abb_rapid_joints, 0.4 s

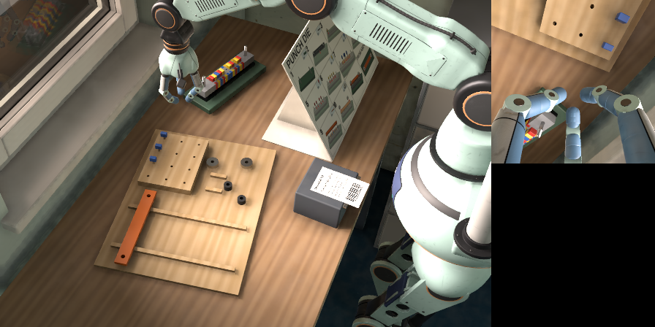R joints 1 61 56 0 59 -3, 663 -11 115, -1 0 -100, 100 4 -1, 20, tips 0 -18 147, 16 9 146, -16 9 146. Torso joints 322. Base. Camera 85 963 1149, 25 -61 -75, -92 -40 1
MoveAbsJ [1.0,61.2,56.4,0.1,59.0,-3.2], vmax, fine, tool0;
g_MoveTo 20.2;
Set_thumb [0.0,-18.0,146.9];
Set_index [15.6,9.2,146.3];
Set_middle [-15.8,8.9,146.5];
Set_torso [322.2];
Set_base [0.0,0.0,0.0];

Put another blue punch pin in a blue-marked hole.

MoveAbsJ [-4.9,67.0,50.1,-0.1,59.6,-4.9], vmax, fine, tool0;
g_MoveTo 20.7;
Set_index [16.1,8.9,146.4];
Set_middle [-16.5,9.7,146.4];
